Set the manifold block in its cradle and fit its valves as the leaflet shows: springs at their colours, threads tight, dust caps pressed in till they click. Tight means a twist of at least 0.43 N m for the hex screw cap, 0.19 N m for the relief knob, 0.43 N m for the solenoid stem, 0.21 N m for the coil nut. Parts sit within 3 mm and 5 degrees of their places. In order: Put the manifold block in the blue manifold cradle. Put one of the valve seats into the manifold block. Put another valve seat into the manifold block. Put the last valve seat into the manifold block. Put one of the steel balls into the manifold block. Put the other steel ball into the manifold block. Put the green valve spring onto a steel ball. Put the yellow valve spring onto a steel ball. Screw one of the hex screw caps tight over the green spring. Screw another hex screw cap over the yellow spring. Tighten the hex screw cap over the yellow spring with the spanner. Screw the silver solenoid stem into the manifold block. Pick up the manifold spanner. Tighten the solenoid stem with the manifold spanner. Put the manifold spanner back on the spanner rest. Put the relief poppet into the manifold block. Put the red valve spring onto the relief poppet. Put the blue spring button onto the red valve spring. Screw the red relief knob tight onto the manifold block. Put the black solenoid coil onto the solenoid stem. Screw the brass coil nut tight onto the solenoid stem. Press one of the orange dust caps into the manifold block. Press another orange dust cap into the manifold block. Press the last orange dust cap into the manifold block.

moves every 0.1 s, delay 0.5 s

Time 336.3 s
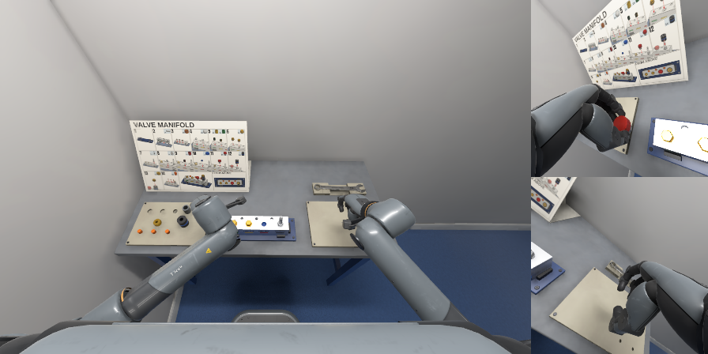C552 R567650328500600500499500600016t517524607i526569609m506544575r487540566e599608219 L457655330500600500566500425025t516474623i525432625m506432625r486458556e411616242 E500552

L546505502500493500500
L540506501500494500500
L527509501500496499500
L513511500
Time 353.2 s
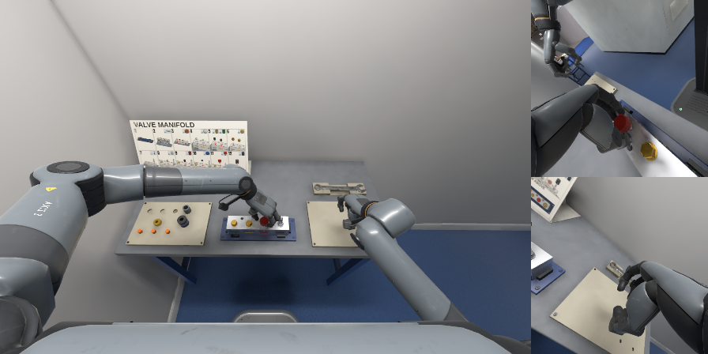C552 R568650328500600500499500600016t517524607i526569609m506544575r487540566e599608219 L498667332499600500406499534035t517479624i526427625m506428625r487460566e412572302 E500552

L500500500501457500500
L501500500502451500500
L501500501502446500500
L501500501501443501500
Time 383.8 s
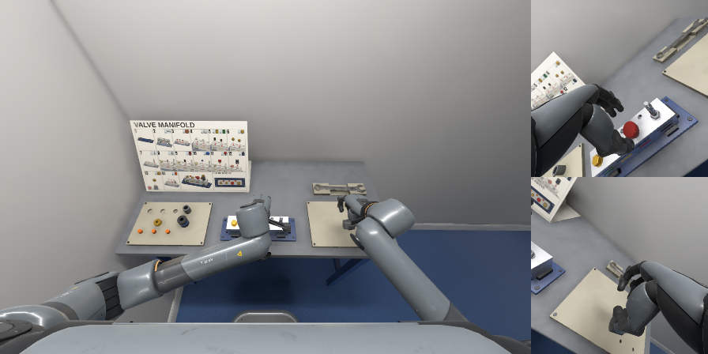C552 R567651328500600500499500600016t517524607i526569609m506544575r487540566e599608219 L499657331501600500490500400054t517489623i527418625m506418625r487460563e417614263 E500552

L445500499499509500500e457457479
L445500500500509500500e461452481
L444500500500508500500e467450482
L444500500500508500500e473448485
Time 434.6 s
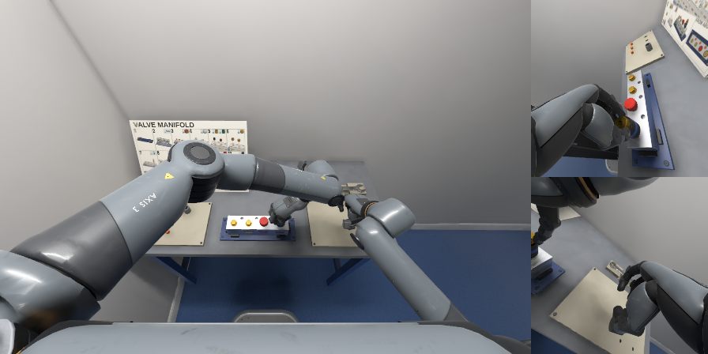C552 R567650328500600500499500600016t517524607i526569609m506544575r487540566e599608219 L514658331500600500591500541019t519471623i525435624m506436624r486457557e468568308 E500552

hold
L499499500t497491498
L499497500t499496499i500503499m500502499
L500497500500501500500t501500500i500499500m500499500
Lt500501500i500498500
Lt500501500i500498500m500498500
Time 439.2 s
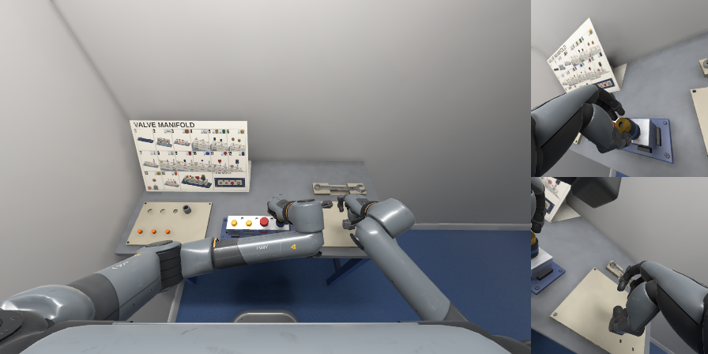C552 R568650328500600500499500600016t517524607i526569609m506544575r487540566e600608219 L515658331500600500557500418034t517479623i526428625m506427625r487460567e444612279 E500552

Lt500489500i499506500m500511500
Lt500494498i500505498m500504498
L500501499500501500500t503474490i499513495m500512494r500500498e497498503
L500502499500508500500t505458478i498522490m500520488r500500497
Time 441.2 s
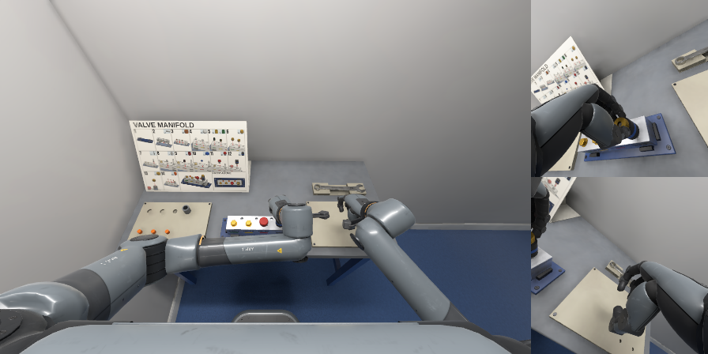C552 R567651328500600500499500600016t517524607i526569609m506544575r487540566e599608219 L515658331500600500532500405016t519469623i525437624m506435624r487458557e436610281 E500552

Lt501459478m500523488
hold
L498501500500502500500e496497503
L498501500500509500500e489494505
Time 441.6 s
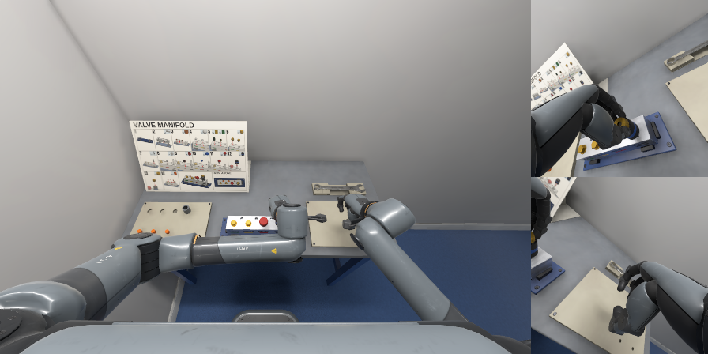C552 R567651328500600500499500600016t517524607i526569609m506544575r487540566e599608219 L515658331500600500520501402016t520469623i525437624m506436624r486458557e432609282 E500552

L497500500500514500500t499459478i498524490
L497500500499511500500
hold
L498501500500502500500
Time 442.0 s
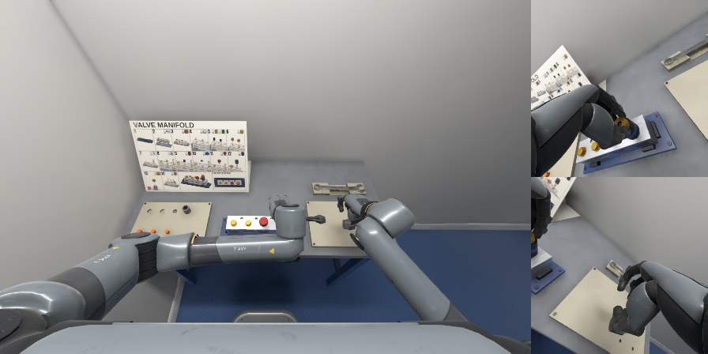C552 R567651328500600500499500600016t517524607i526569609m506544575r487540566e599608219 L514658331500600500519500402016t520469623i525437625m506436624r486458557e431608282 E500552

hold
hold
L497501501500509500500t498460478
L497501501500515500500
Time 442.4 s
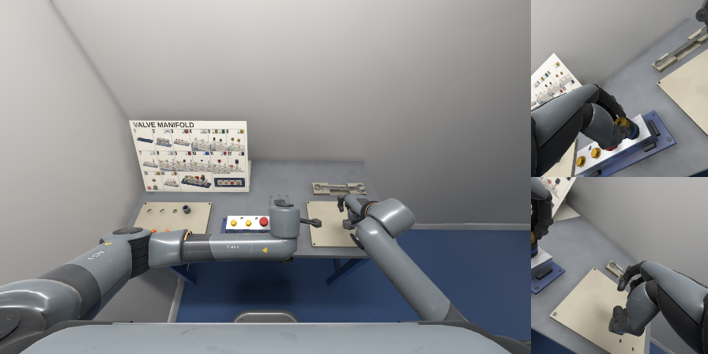C552 R567650328500600500499500600016t517524607i526569609m506544575r487540566e599607219 L514658330500600500506500400016t520469623i525437625m506436625r486458557e427606284 E500552

L497500500500512500500
hold
hold
hold
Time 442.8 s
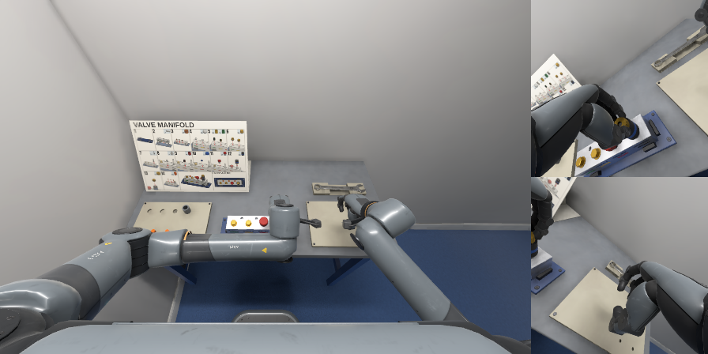C552 R567650328500600500499500600016t517524607i526569609m506544575r487540566e599608219 L514658331500600500505500400016t520469623i525437625m506436624r486458557e427606284 E500552

L499501501499509500500
L499501501499515500500
L499500500500512500500t503459479m500521489e490490505
hold
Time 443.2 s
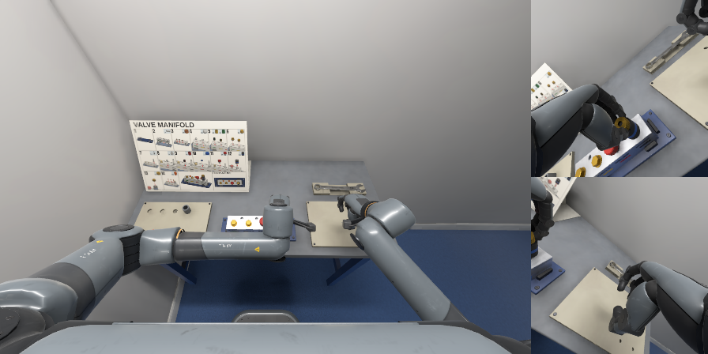C552 R567650328500600500499500600016t517524607i526569609m506544575r487540566e599607219 L514658330500600501491501400017t515470623i525436625m506436624r486458557e423604284 E500552

hold
Lt503459479
L500500501499503500500
L501500501499509500500t504460480
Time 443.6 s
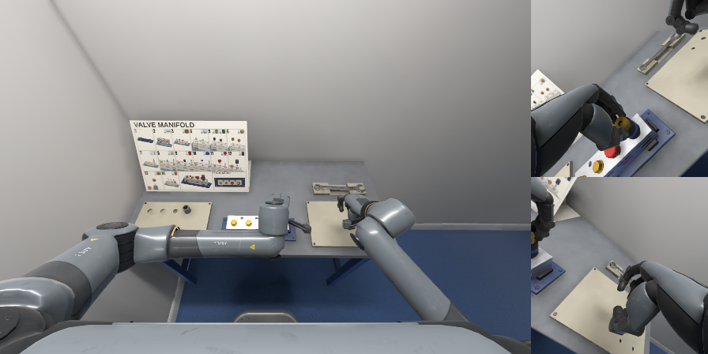C551 R567650328500600500499500600016t517524607i526569609m506544575r487540566e599608220 L514658331500600500479500402017t515470623i525436625m506437624r486458557e421602285 E500552

L501500500499515500500
L502500500500512499500
L502500500500506499500m500519490
hold
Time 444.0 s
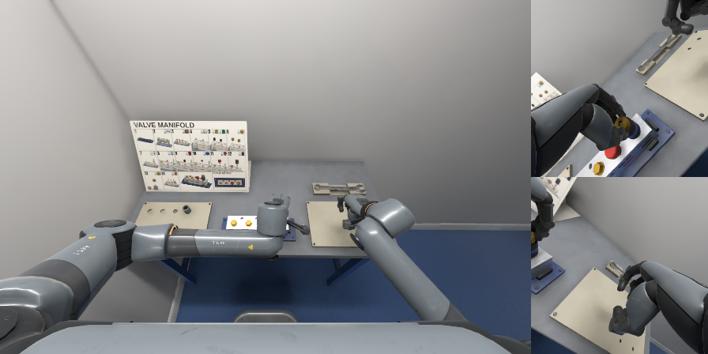C552 R567651328500600500499500600016t517524607i526569609m506544575r487540566e599608219 L514659331500600501478501403017t515470623i525435625m506437624r486458557e420601286 E500552

hold
L503501499499509500500
L504501498499516500500t500460480i498525490m500518490
L504500498500513499500
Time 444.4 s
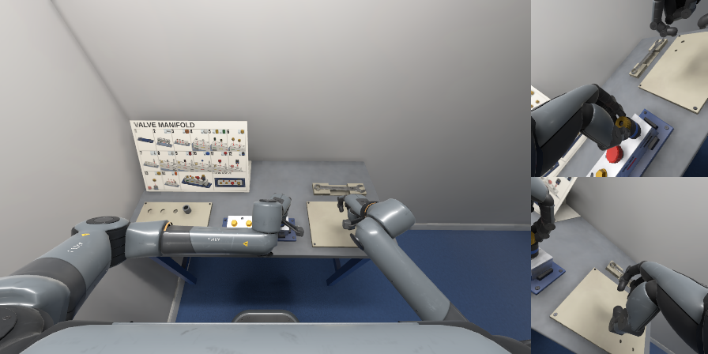C552 R568651328500600500499500600016t517524607i526569609m506544575r487540566e600608219 L514659331500600501465501406017t518470623i525435625m506438624r486458557e418599287 E500552

hold
Lt507463482m500515492
L505500497499502500500t509464483m500514492
Lt509465484i498524490m500513493
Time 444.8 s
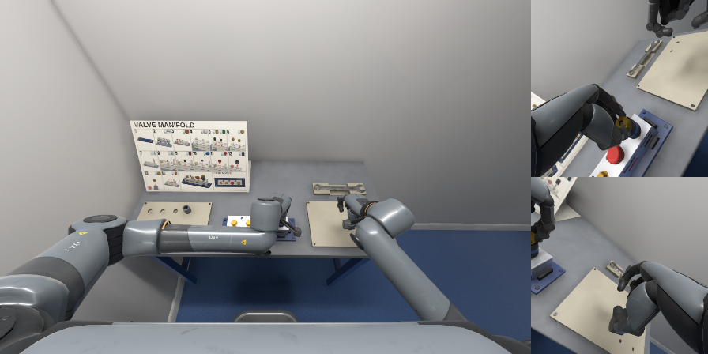C552 R567651328500600500499500600016t517524607i526569609m506544575r487540566e599608219 L514659331500600500461500408017t519470623i525435625m506438624r486458557e417598287 E500552

hold
Lt506473490i499518494m500510495
L504499497t502490498i500506499m500503499
L504498497t500501500i500499500m500499500
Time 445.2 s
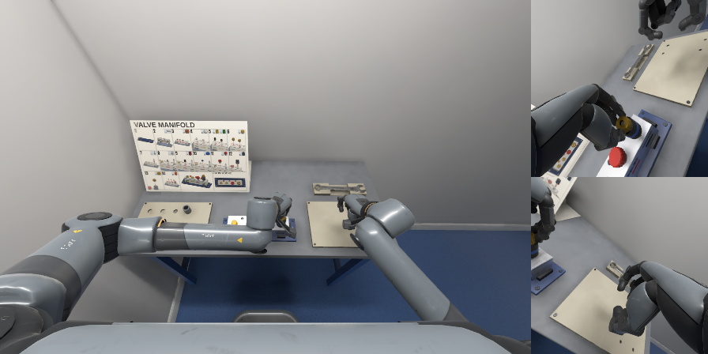C552 R568651328500600500499500600016t517524607i526569609m506544575r487540566e600608219 L514659331500600501452501412014t510469622i525435625m506440623r486458557e415596287 E500552

L504498498i500499500m500498500
Lt500501500i500499500m500498500
Lt500501500i500498500m500498500
L502497498t501505500i500495500m500494500r500501502
L501489498t504505500i500497500m500493500r500501505
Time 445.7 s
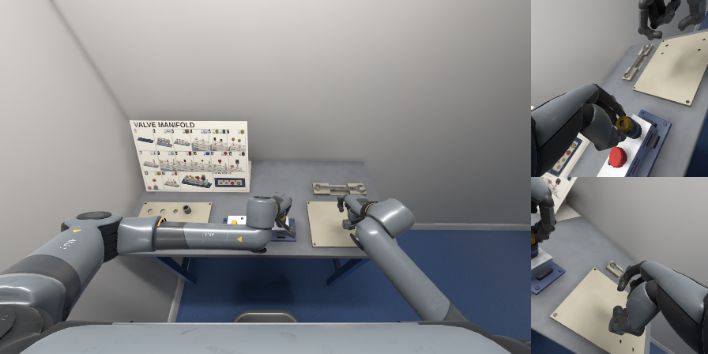C552 R568651328500600500499500600016t517524607i526569609m506544575r487540566e600608219 L514659331500600501451500413015t511470622i525435625m506440624r486458557e415596288 E500552

L497482499t505503501m500494500r500502506e494491505
L481484500500498500500i500501499m500498500r500501506e483488499
L463489500500496500500t502499500r500501505e470487489
L451495500500494500500t501499500m500501500e463485481
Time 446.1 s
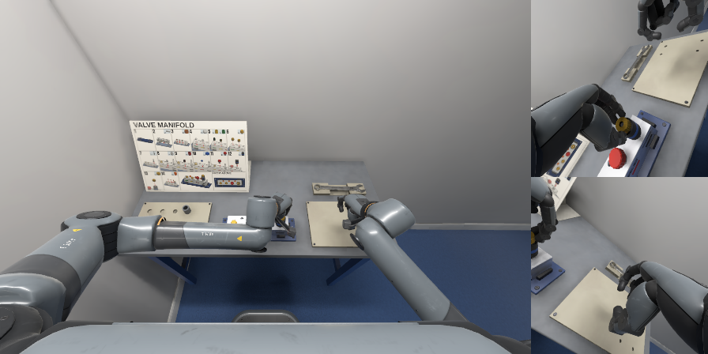C552 R567651328500600500499500600016t517524607i526569609m506544575r487540566e599608219 L514658331500600500450500413022t510473623i525432625m506436624r486458557e414596288 E500552

L447498500500494500500t501499500r500500502e462483477
L447500500500495500500e463481475
L448501499500495500500e465479474
L447500500500494501500
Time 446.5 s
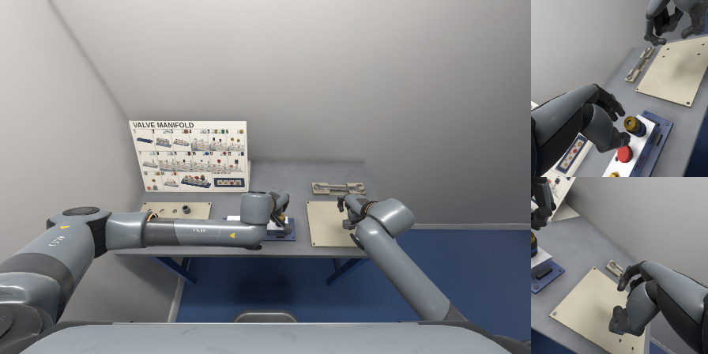C552 R567651328500600500499500600016t517524607i526569609m506544575r487540566e599608219 L509652331500600500452500412030t515477623i526430625m506430624r487460564e410593289 E500552

L447500500499494501500
L447500500499495500500
L446500500500495500500
L446500500500494500500e481468474
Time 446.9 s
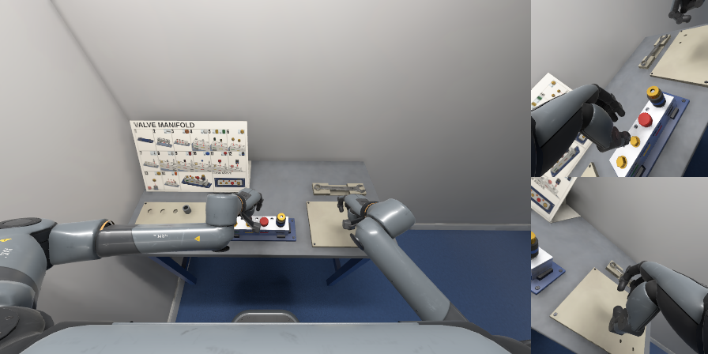C552 R567651328500600500499500600016t517524607i526569609m506544575r487540566e599607219 L487651331501600501459501409029t516476623i526431624m506431624r487460567e394585279 E500552

L447501500500494500500e485467477
L447501500500494500500
L447503500500494500500
L448508501500493500500
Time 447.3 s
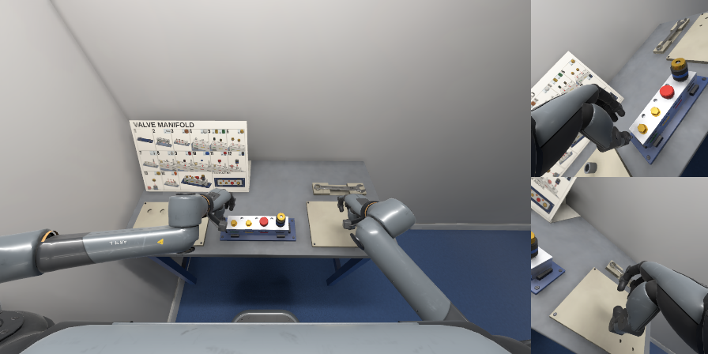C552 R567650328500600500499500600016t517524607i526569609m506544575r487540566e599607219 L463651331500600500467500406028t516476623i526431624m506431624r487460567e381574267 E500552

L449513501500492501500
L453518501500491500500
L457523501500491500500
L461524501500491500500
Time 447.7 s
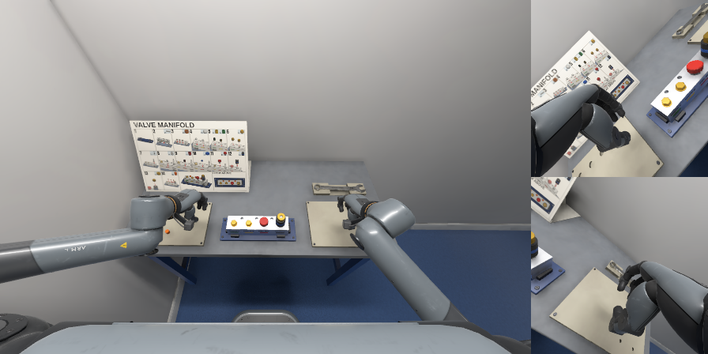C552 R567651328500600500499500600016t517524607i526569609m506544575r487540566e599608219 L440651330501600500476500403028t516476623i526431624m506431624r487460567e374561256 E500552

L465522501500492500500
L471518500500493500500
L478514501500495501500
L489508500500497501500
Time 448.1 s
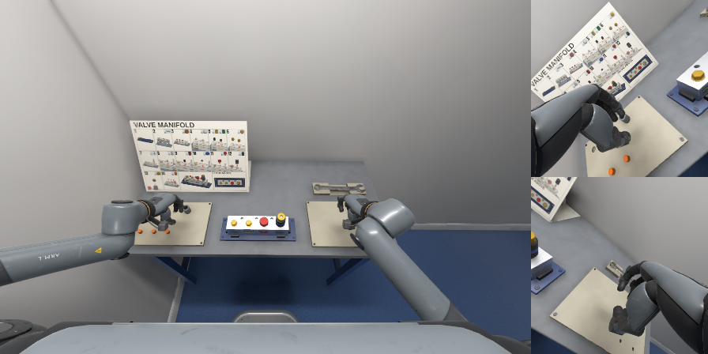C552 R567651328500600500499500600016t517524607i526569609m506544575r487540566e599608219 L419658331500600500488500401028t516476623i526431624m506431624r487460567e373555249 E500552

L497502500
hold
hold
hold
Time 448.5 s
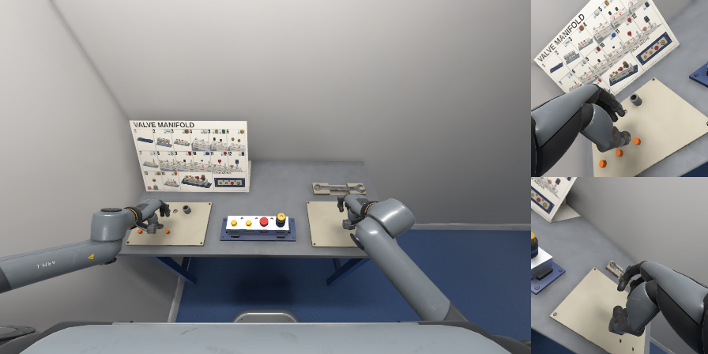C552 R567651328500600500499500600016t517524607i526569609m506544575r487540566e599608219 L405667331500600500499500400028t516476623i526431624m506431624r487460567e373560246 E500552

hold
L500509498
L500518496e502513500
L501527494e504522499
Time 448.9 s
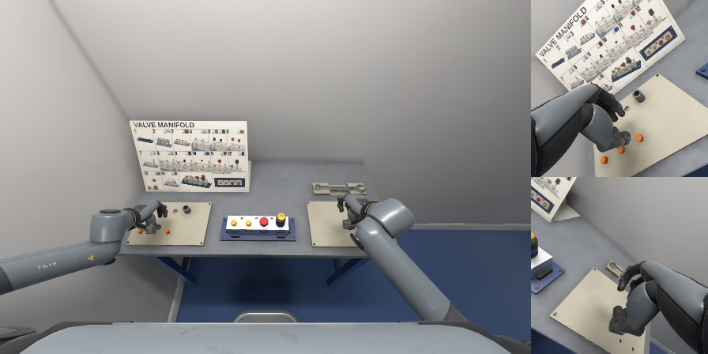C552 R567651328500600500499500600016t517524607i526569609m506544575r487540566e599608219 L403668331500600500500500400028t516476623i526431624m506431624r487460567e373561246 E500552

L501532495e506528496
L500530495e507528497
L500522497e506521497
L500512499e504512498
Le501504499
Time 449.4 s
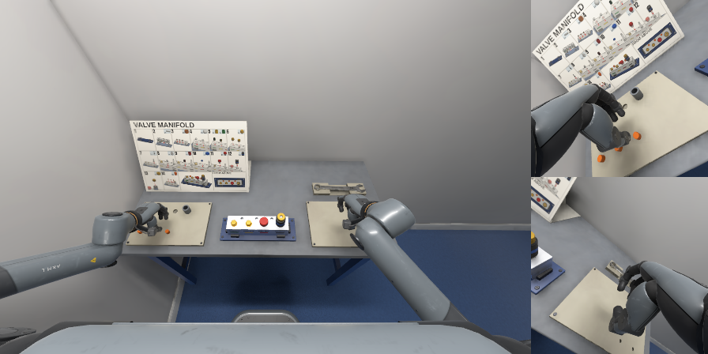C552 R567651328500600500499500600016t517524607i526569609m506544575r487540566e599608219 L403672330500600500500500400028t516476623i526431624m506431624r487460567e373564246 E500552

hold
hold
Lt500498500i500502500m500502500
Lt500496500i500504500m500504500
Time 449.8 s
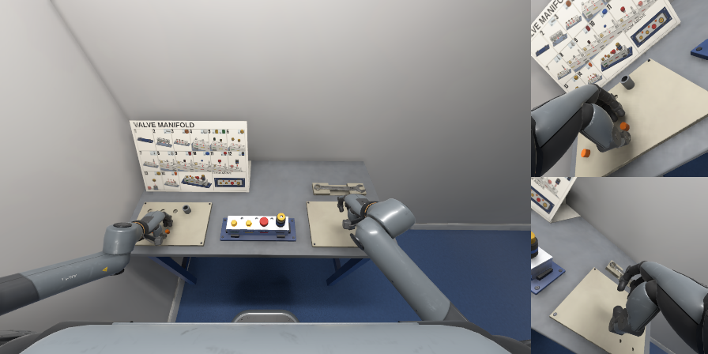C552 R567651328500600500499500600016t517524607i526569609m506544575r487540566e599608219 L403684328500600500500500400028t516476623i526431624m506431624r487460567e376575245 E500552

Lt500496500m500504500
Lt500496500i500504500m500504500
Lt500497500i500504500m500504500
Lt500497500i500504500m500504500
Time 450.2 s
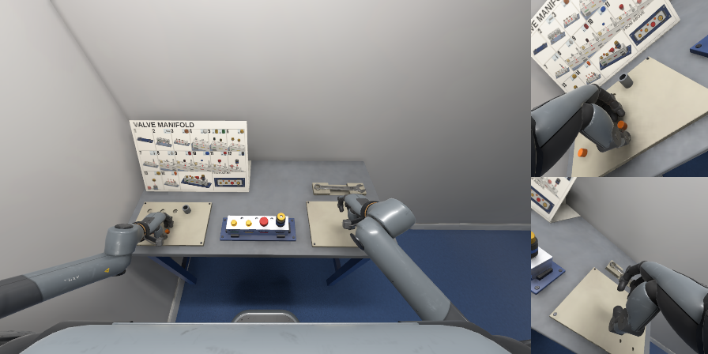C552 R567650328500600500499500600016t517524607i526569609m506544575r487540566e599607219 L403684328500600500500500400028t516476623i526431624m506431624r487460567e376575245 E500552

Lt500496500i500504500m500505500
Lt500496500i500504500m500505500
Lt500496500i500504500m500505500
Lt500496500i500504500
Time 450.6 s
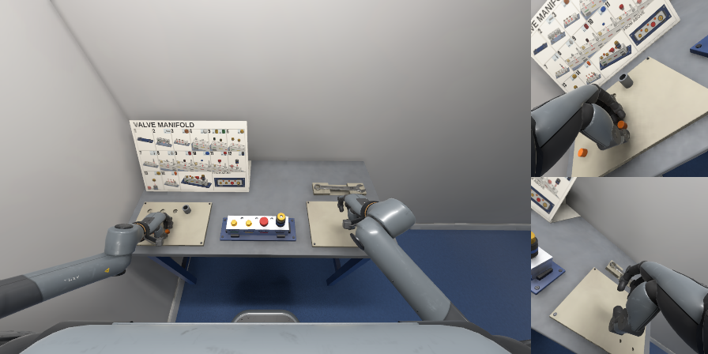C552 R567650328500600500499500600016t517524607i526569609m506544575r487540566e599607219 L403684328500600500500500400020t517472623i525435624m506435624r487460567e376575245 E500552

Lt501494498i500502499m500502499r500500499
Lt502487496i500505498m500505497r500500497
L500499500t502481493i499508497m500508496
L500495500t502483494m500508496r500500497
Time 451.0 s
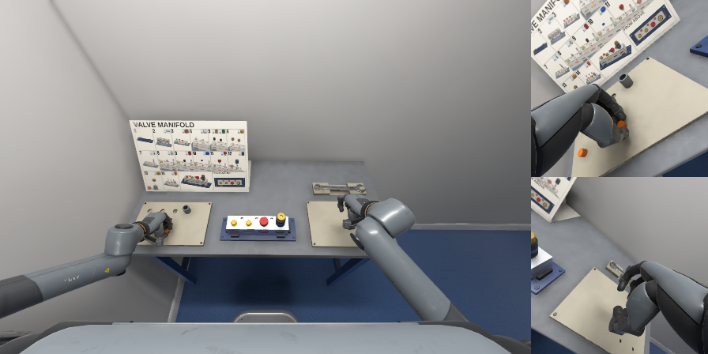C552 R567650328500600500499500600016t517524607i526569609m506544575r487540566e599607219 L403684328500600500500500400010t517467623i525440624m506441624r487460567e376575245 E500552

L500489500t502483494i499510497m500509496r500500497
L500483500r500500497
L502479501i499510496r500500497
L510472502r500500497
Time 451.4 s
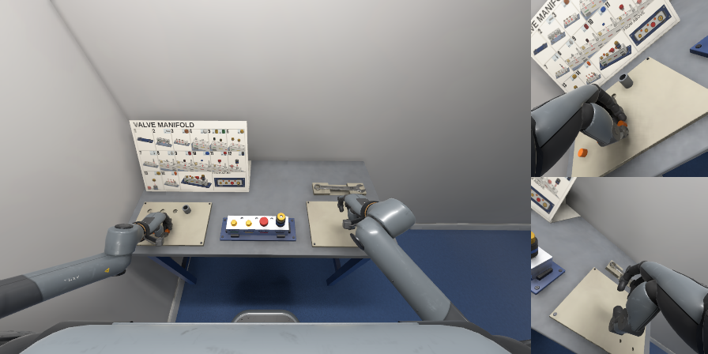C552 R567650328500600500499500600016t517524607i526569609m506544575r487540566e599607219 L403684328500600500500500400007t517465623i525441624m506443624r487460565e376575245 E500552

L520467504
L533471507t501486495i499508497m500507497r500499498
L544481509t501488496i499507498m500506497e502499516
L550487511i500506498r500499499e505511519
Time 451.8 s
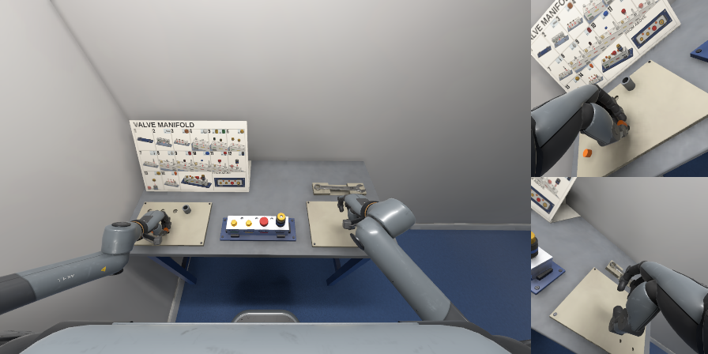C552 R567650328500600500499500600016t517524607i526569609m506544575r487540566e599607219 L403681328500600500500500400005t517464623i525442625m506443624r487460562e375572244 E500552

L552489511t501487495i499508497r500499499e508518521
L552492510t501485495i499509497m500508497r500499499
L552492509t501484494m500508496r500499499
L552494506t502483494
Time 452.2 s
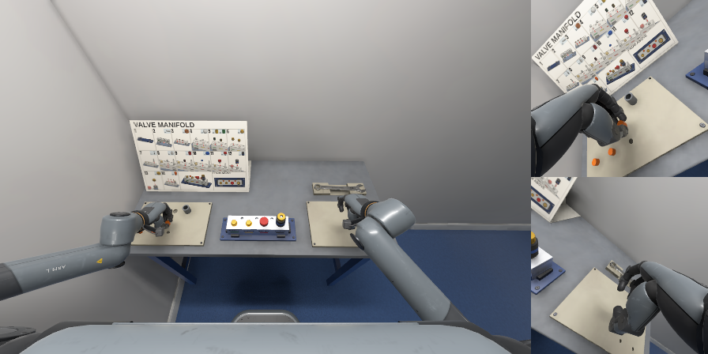C552 R567650328500600500499500600016t517524607i526569609m506544575r487540566e599608219 L409669330500600500501500400005t517464623i524442624m506443624r487460559e373563247 E500552

L553495504e519528523
L553498502e522528523
L553499502e525528523
L551500501e527527521
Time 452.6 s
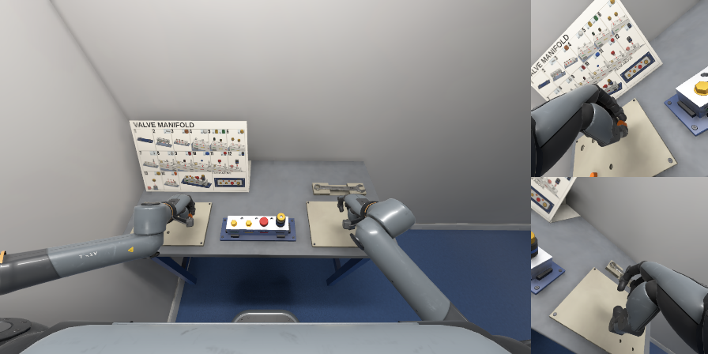C552 R567651328500600500499500600016t517524607i526569609m506544575r487540566e599608219 L433663335500600500500500400005t517464623i524442624m506443624r487458557e376570256 E500552

L547500500e527524519
L534503500
L521505500
L509505500
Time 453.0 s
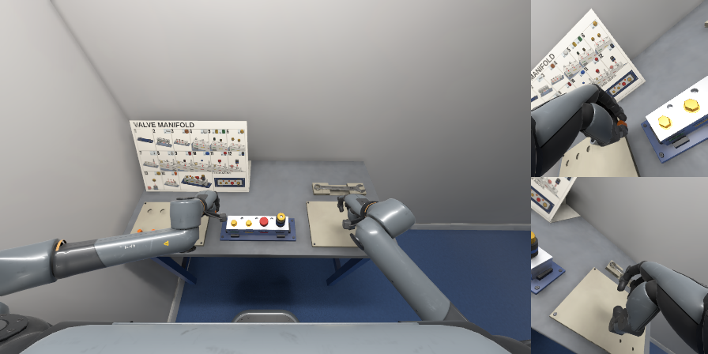C552 R567650328500600500499500600016t517524607i526569609m506544575r487540566e599607219 L453661337500600500500500400005t517464623i524442624m506443624r486457556e384583265 E500552

L503503499
L500503499500500499500
hold
hold
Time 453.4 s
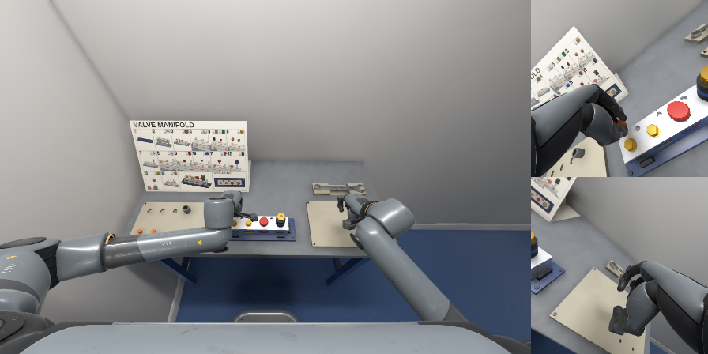C552 R567651328500600500499500600016t517524607i526569609m506544575r487540566e599608219 L475662337499600500500500400005t517464623i524442625m506443624r486457556e396593273 E500552

hold
L500500500
hold
hold
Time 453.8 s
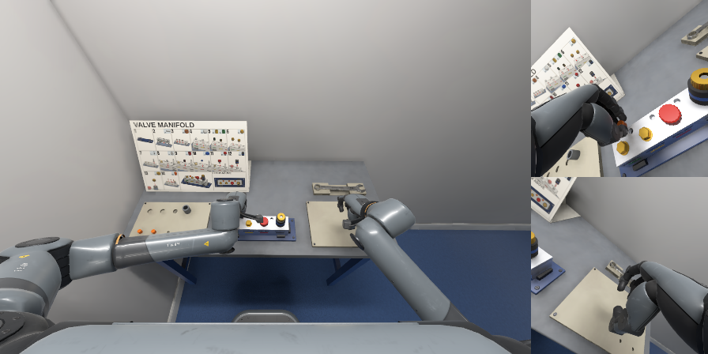C552 R567651328500600500499500600016t517524607i526569609m506544575r487540566e599608219 L478663337500600500500500400005t517464623i524442625m506443624r486457556e398595274 E500552

L499506500t503475489i499514494m500512494
L498511500t504470486i499517493m500515492
L499512500
L499511500t504470486
L500508500t504471487
L500505500t504473487i499516493
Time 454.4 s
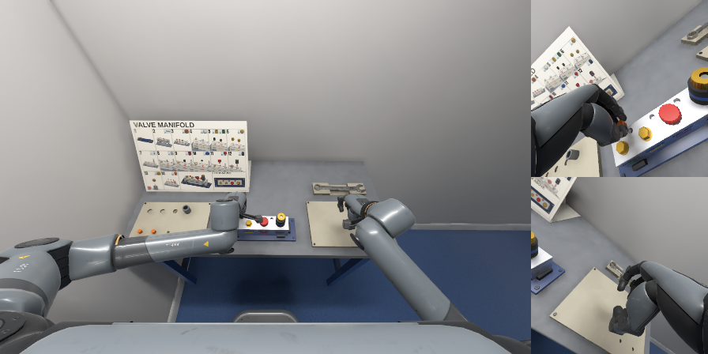C552 R567651328500600500499500600016t517524607i526569609m506544575r487540566e599608219 L478664337500600500500500400005t517464623i524442625m506443624r486457556e398595274 E500552

L500503500t503475489i499515494m500514493
L500503500t503476490i499514494m500513493
L500504500t503477490
L500505500t503478491i499513494m500512494
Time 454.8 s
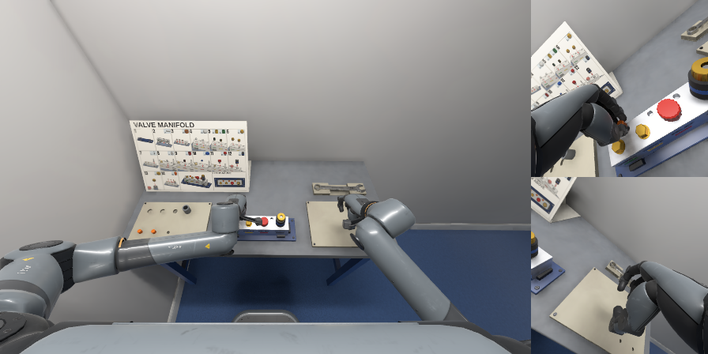C552 R567651328500600500499500600016t517524607i526569609m506544575r487540566e599608219 L478668337500600500500500400003t517463623i524442624m506443624r486457556e399597273 E500552

L500504501t503479491i499513495
L500505501t503478491
L500506500t503476490i499513495
L500507500t503474489i499514494m500513494
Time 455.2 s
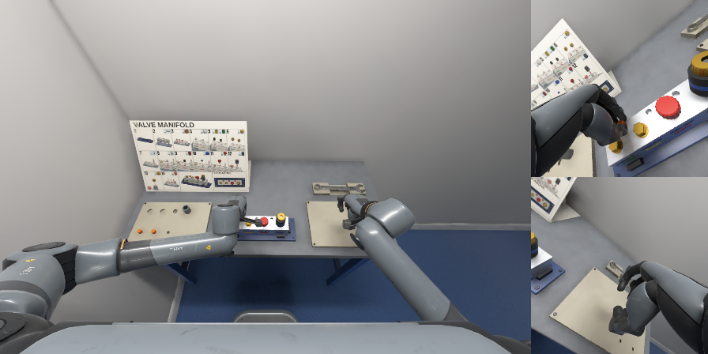C552 R567651328500600500499500600016t517524607i526569609m506544575r487540566e599608219 L478670337500600500500500400004t517463623i524442624m506443624r486457556e399597272 E500552

hold
Lt503473488
hold
hold
